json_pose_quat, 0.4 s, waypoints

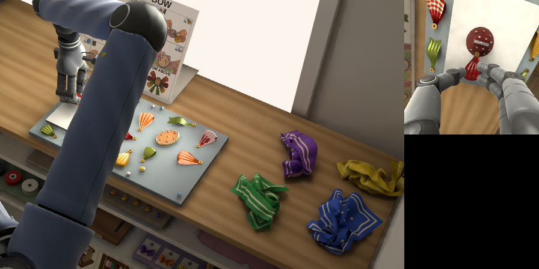R 575 406 58, 2 -5 -100, -84 -55 1, 23, tips 0 -24 176, 15 20 177, -15 24 178. Camera -128 -841 1416, 48 48 -73, 76 -64 8
{"arm": {"position": [0.575, 0.406, 0.058], "rotation": [0.017, 0.879, -0.475, 0.018], "gripper": 0.023, "thumb": [0.000, -0.024, 0.176], "index": [0.015, 0.020, 0.177], "middle": [-0.015, 0.024, 0.178]}}

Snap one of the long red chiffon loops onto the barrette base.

{"arm": {"position": [0.575, 0.405, 0.060], "gripper": 0.042, "thumb": [0.000, -0.035, 0.177], "index": [0.015, 0.034, 0.178], "middle": [-0.015, 0.033, 0.179]}}
